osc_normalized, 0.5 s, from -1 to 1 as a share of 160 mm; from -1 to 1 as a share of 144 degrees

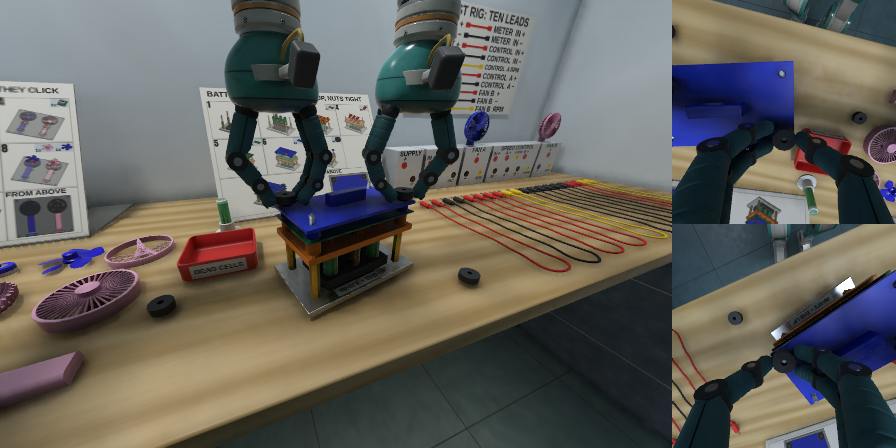R 468 -127 123, 0 0 -100, 8 100 0, 22, tips 0 -20 146, 12 19 147, -12 19 147. L 463 25 123, 0 0 -100, -39 92 0, 22, tips 0 20 146, 12 -19 147, -12 -19 147. Head -6 25. Camera 195 -10 202, 90 -9 -42, -10 -99 0

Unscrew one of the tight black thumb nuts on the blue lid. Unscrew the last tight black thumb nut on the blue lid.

[0.000, 0.000, 0.000, 0.000, 0.000, 0.000, 0.97, 0.000, 0.061, -0.025, 0.000, -0.043, -0.012, 0.000, -0.042, -0.012, 0.000, 0.000, 0.000, 0.000, 0.000, 0.000, 0.96, 0.000, -0.067, -0.029, 0.000, 0.046, -0.017, 0.000, 0.048, -0.019, 0.000, 0.000]
